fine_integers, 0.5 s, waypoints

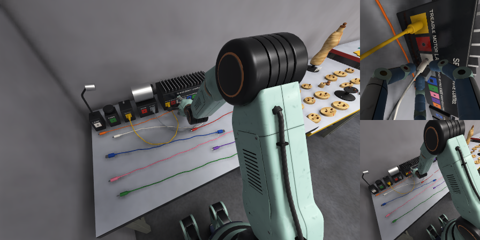R 609 -48 52, 85 -9 -52, 34 -66 67, 25, tips 0 -17 147, 23 14 147, -15 9 146. Base. Camera 53 181 593, 62 -24 -75, -37 -93 0
60943,-4847,5166,22074,9256,11814,2481,0,-1737,14685,2316,1350,14697,-1467,867,14641,0,0,0

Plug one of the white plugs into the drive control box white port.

60913,-4978,4785,22074,9263,11811,2260,0,-1293,14685,2321,1365,14692,-1079,618,14647,-1,0,0
